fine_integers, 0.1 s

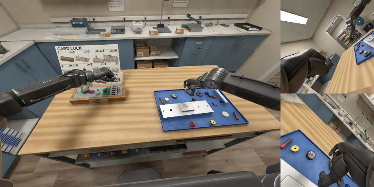R 519 -329 105, 0 1 -100, 100 6 0, 33, tips 13 8 93, 13 71 93, 5 37 62, -8 34 55, -18 32 50. L 596 106 171, 29 -62 -73, -24 69 -68, 0, tips 29 -54 85, 17 -35 54, 4 -34 54, -8 -32 49, -19 -32 46. Base. Head -5 48. Camera 133 -7 544, 66 -6 -75, -9 -100 0
51892,-32911,10534,-21502,-22782,-129,3278,1305,838,9311,1278,7064,9336,487,3689,6235,-825,3435,5524,-1803,3245,4982,59648,10632,17064,-5001,27139,-10537,0,2935,-5449,8548,1685,-3474,5356,442,-3399,5367,-822,-3178,4917,-1871,-3169,4600,0,0,0,-859,8377

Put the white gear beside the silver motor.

48916,-38475,9418,-21203,-23086,-71,3238,1305,832,9244,1277,6992,9197,587,3679,6230,-825,3332,5523,-1788,3239,4955,59636,10627,17072,-5007,27135,-10535,0,2895,-5520,8541,1689,-3472,5344,442,-3401,5360,-837,-3197,4969,-1827,-3116,4592,1,-14,-1,-861,8377
